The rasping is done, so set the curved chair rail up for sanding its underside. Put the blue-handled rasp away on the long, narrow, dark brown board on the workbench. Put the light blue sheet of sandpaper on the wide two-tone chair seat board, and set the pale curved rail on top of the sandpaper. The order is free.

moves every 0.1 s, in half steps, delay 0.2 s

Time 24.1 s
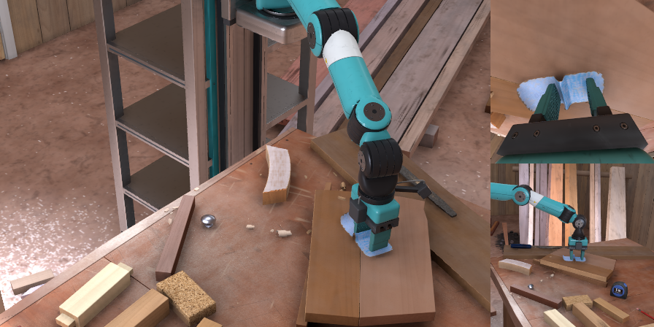C537 R562777553500600500542500409046e545700624

R480440531500486500500
R467460552500476500500
R454482569500466500507
R446500579502462500500
R444502581502460500500
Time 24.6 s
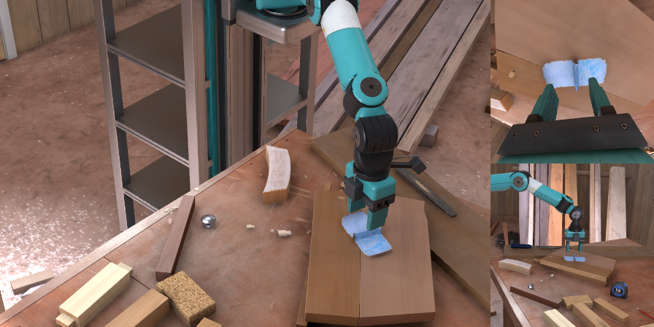C537 R558766558500600500550500414053e543680626

R448504581500462500500
R446502579500462500509
R446502581502462502500
R446502581502462502500
R446502581500462500500
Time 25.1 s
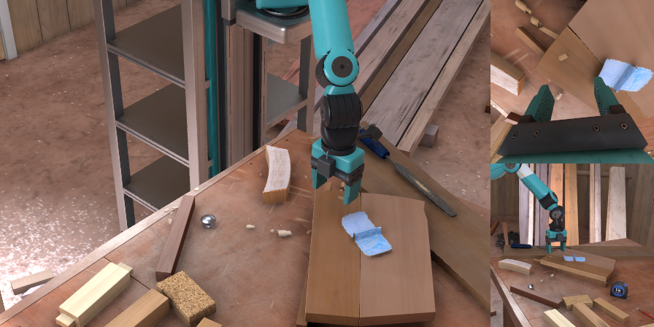C537 R545766579500600499577499436069e536660633

R444502581500460500500
R448504579502462500500
R448504579502462502500
R448502577500462502500
R452502571500464500500
